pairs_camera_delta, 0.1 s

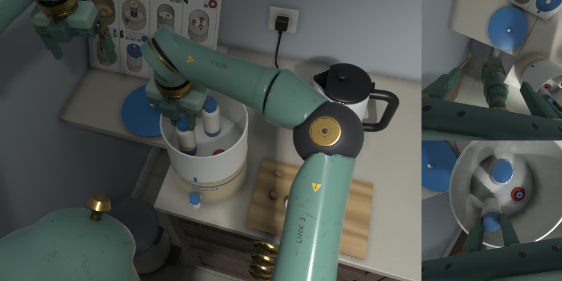R -59 -40 796, 5 50 86, 93 28 -22, 29. L -265 -180 780, 6 50 86, 99 9 -12, 110. Camera 919, -6 -50 -86

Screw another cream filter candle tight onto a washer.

R: position x=-1 y=+1 z=-1 grip=-29 | L: position x=+0 y=+0 z=+0
